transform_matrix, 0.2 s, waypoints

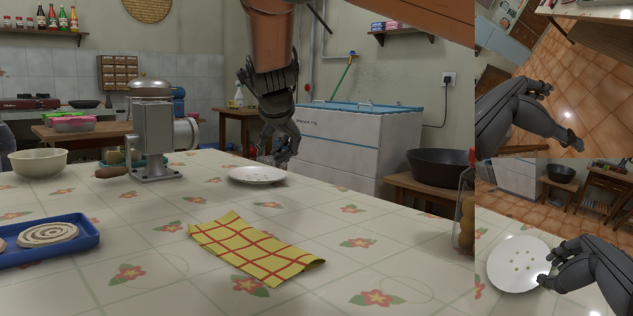R -60 -762 78, 9 -56 -82, -98 7 -16, 24, tips 13 21 104, 18 57 105, 3 58 105, -11 58 102. L 614 -6 152, 0 0 -100, -100 0 0, 81, tips 13 10 103, 18 -89 104, 3 -89 105, -11 -90 102. Camera 437 -160 232, -56 -80 -21, -82 57 1
right matrix: -0.149 -0.985 0.090 -0.060 -0.822 0.073 -0.565 -0.762 0.550 -0.158 -0.820 0.078; gripper: 0.024; thumb: 0.013 0.021 0.104; index: 0.018 0.057 0.105; middle: 0.003 0.058 0.105; ring: -0.011 0.058 0.102
left matrix: 0.000 -1.000 -0.001 0.614 -1.000 0.000 0.000 -0.006 0.000 0.001 -1.000 0.152; gripper: 0.081; thumb: 0.013 0.010 0.103; index: 0.018 -0.089 0.104; middle: 0.003 -0.089 0.105; ring: -0.011 -0.090 0.102

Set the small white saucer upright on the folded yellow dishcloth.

right matrix: -0.439 -0.894 0.091 -0.077 -0.806 0.347 -0.480 -0.759 0.398 -0.284 -0.872 0.077; gripper: 0.016; thumb: 0.013 0.025 0.103; index: 0.018 0.055 0.105; middle: 0.003 0.056 0.105
left matrix: 0.000 -1.000 0.000 0.614 -1.000 0.000 0.000 -0.005 0.000 0.000 -1.000 0.152
